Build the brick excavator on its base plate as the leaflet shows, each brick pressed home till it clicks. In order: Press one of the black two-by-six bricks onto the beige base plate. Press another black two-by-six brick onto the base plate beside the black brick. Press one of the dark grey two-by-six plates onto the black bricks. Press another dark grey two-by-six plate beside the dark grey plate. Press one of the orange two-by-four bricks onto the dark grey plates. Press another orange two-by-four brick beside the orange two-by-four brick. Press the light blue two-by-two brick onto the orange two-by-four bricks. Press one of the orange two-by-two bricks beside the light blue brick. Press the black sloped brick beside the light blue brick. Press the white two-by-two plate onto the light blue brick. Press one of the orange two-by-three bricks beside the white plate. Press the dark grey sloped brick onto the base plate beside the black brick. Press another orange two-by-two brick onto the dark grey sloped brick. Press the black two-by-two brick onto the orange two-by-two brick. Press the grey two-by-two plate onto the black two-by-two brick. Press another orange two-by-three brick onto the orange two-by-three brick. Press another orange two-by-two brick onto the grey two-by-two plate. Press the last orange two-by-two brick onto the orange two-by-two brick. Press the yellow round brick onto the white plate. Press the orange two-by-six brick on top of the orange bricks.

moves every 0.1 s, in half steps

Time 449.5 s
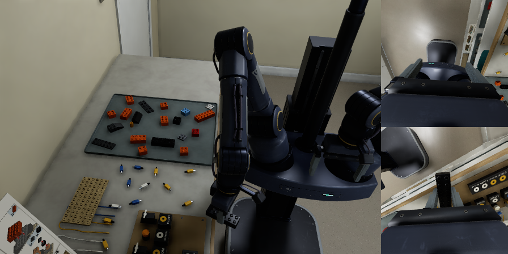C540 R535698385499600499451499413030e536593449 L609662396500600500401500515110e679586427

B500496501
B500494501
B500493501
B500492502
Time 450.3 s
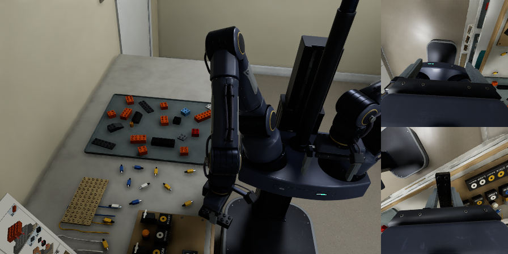C540 R529698385499600499452499412030e530593449 L603662397500600500401500514110e673586428

B500489502
B501489502
B501489502
B500490502
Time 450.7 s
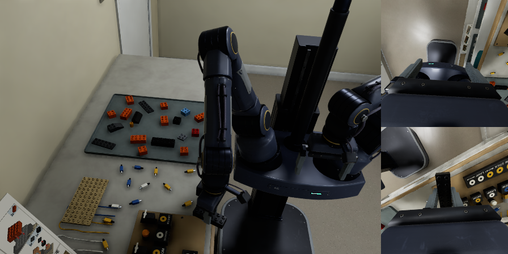C540 R525698385500600499452499412030e526593449 L598662397500600500401500513110e668586429

B500490502
B500491501
B500492501
B500493501
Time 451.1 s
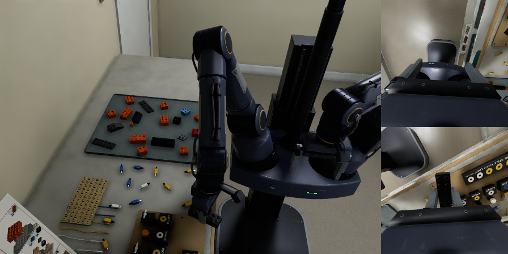C540 R521698385500600499453499412030e522593449 L595662398500600500401500513110e665586430

B501493502
B501494501
B500496501
B500498500
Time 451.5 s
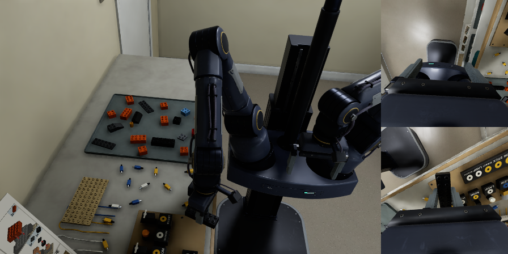C540 R520698385500600499453499412030e520593449 L593662398500600500401500512110e662586430

hold
hold
hold
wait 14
R495498503
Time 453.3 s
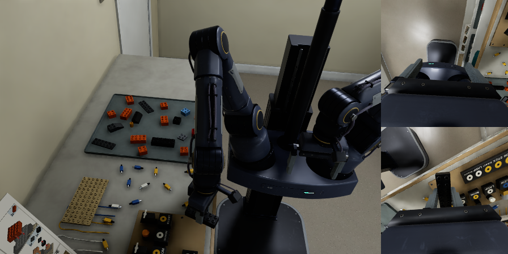C540 R520698385499600499453499412030e520593449 L593662398500600500401500513110e662586430

R488498505
R474498510500504500500
R459500512500508500500
R438500516500514500500
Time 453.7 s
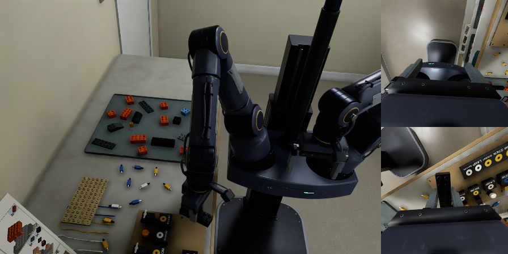C540 R514698386500600499450499413030e519593450 L593662398500600500401500513110e662586430

R425500518500520500500
R416500524500528500500
R409502526499532502500
R405502528499532502500
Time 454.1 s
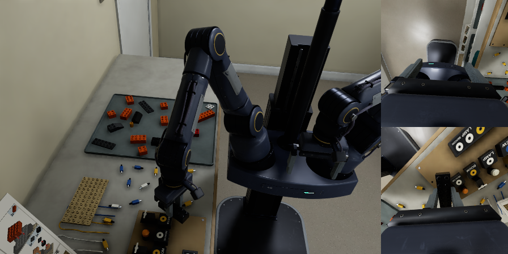C540 R496698391500600499435499424030e517594451 L593662398500600500401500513110e662586430

R407500527500532500500
R405498528502532501500
R403498526502532501500
R407500527500532500500
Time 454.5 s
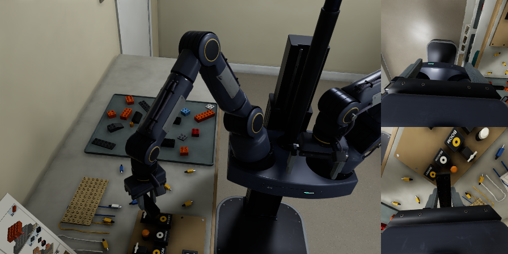C540 R478698395500600500421500439030e513596450 L593662398500600500401500513110e662586430

R407500527499532502500
R408502523499532502500
R405504520499532502500
R404512519500532500500
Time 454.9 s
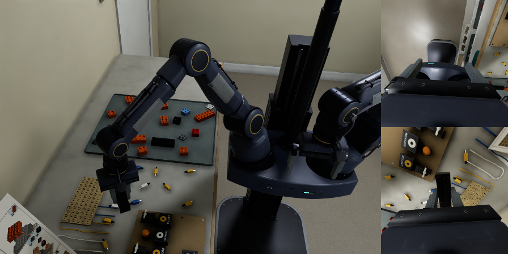C540 R458699400500600500409500459030e506602446 L593662398500600500401500513110e662586430

R404516516502532501500
R402520515502534501500
R403522513499532502500
R408524514499532502500
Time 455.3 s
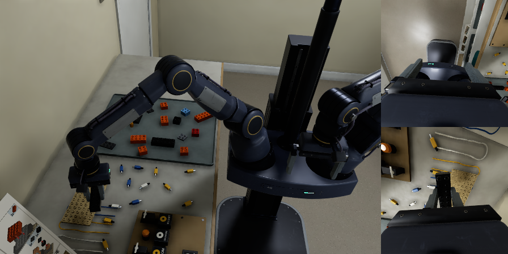C540 R434704404500600500401500485030e496613441 L593662398500600500401500513110e662586430

R408524517499532502500
R418526515499530502500
R427530513500526500500
R452536507502518501500
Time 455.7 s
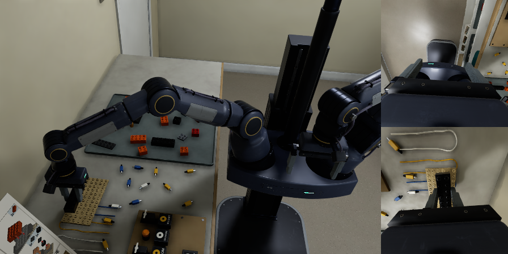C540 R416710407500600500400500507030e485631437 L593662398500600500401500513110e663586430

R473538504500510503500
R490528502
R499516502
hold
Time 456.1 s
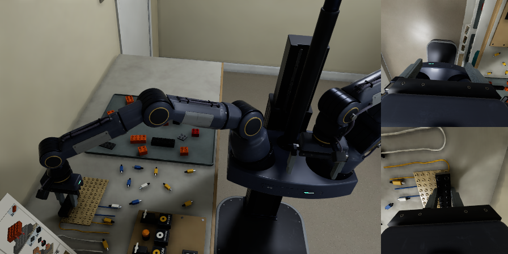C540 R412717407499600500401499512030e482637436 L593662398500600500401500513110e663586430

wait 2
R503498503
hold
R502500501
R503502500
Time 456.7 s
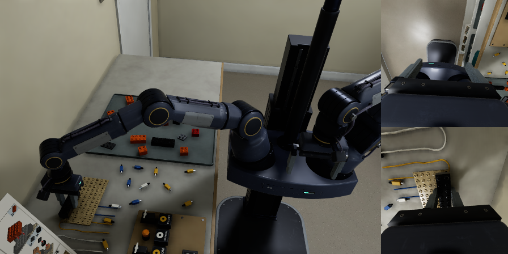C540 R412717407499600500401499511030e482637436 L593662398500600500401500513110e662586430

R503506500500502500500
R504506498
R503506500
R504504501
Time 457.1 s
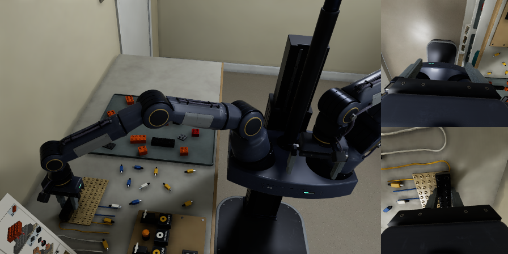C540 R413719406499600500401499512030e482638436 L593662398500600500401500513110e662586430

R503504503
R502502501
R502502501
hold
